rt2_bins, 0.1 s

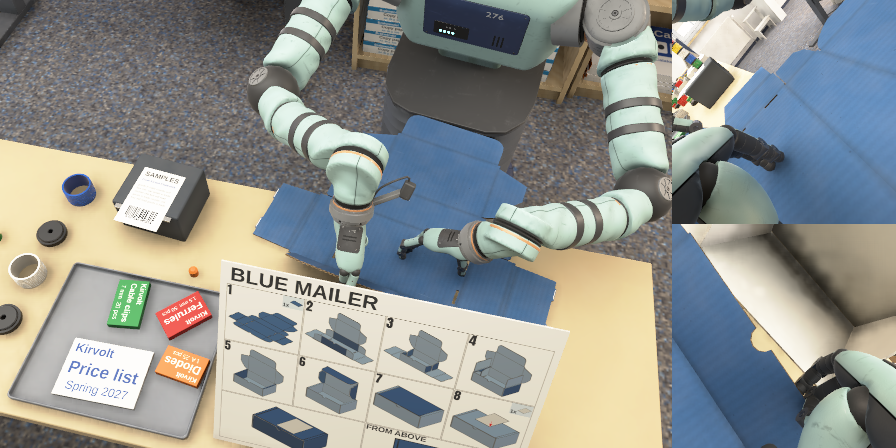R 653 -57 828, -19 -2 -98, 97 13 -19, 26, tips 13 13 90, 13 67 91, 5 36 62. L 573 60 794, 0 -3 -100, 4 100 -3, 81, tips 13 10 103, 18 -89 104, 4 -91 105. Base. Camera 1126 69 1717, -52 -17 -84, -34 94 2

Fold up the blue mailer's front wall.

0 125 128 130 127 126 128 185 128 128 128 128 128 128 128 128 128 128 128 128 128 128 128 0 128 128 128 128 128 128 128 128 128 128 128 128
